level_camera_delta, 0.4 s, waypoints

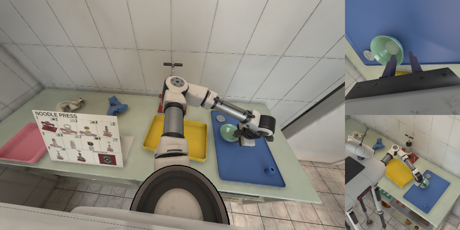R 352 576 306, 3 97 26, -11 26 -96, 34. Base. Camera 1472, 0 77 64, 100 0 0

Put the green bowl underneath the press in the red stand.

R500540512500500500500 B500500500
